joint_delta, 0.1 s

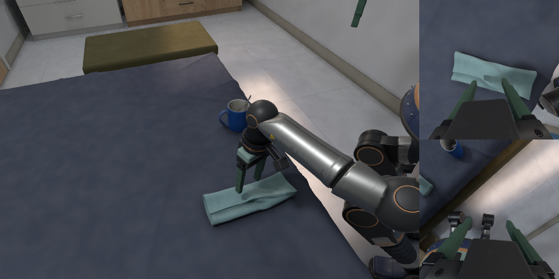R joints 114 39 -83 110 -65 103 -105, 359 -139 348, 1 0 -100, 0 -100 0, 80. L joints 43 52 -41 87 60 -93 -1, 480 371 68, 7 2 -100, -39 -92 -5, 57. Torso joints 62. Camera 327 816 657, 38 -63 -68, -88 -48 -4

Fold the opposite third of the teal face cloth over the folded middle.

L531472473428496497383500
